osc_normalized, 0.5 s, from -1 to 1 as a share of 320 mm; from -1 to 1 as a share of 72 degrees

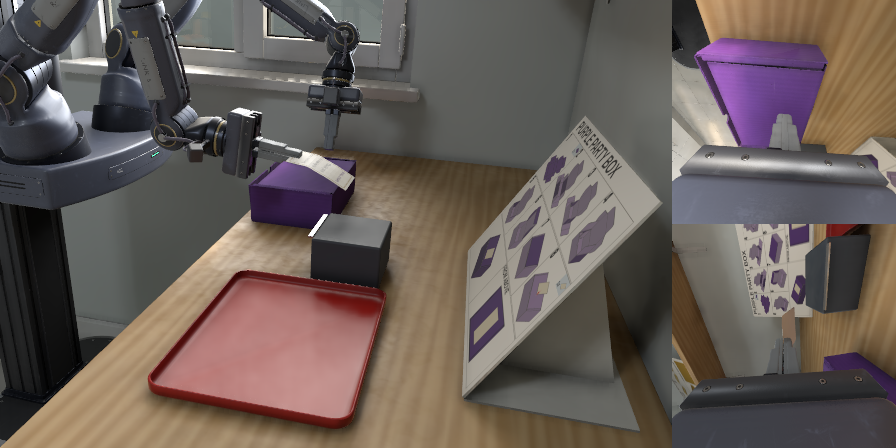R 576 -158 163, 99 1 -14, -14 0 -99, 0. L 576 92 124, 1 -37 -93, 100 0 1, 0. Base. Camera 864 -1087 437, -20 90 -38, 97 24 5

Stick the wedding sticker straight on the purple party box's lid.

[-0.138, 0.349, -0.022, -0.001, 0.001, 0.007, 1.00, 0.000, 0.001, 0.000, 0.000, 0.000, 0.000, 1.00, 0.000, 0.000, 0.000]
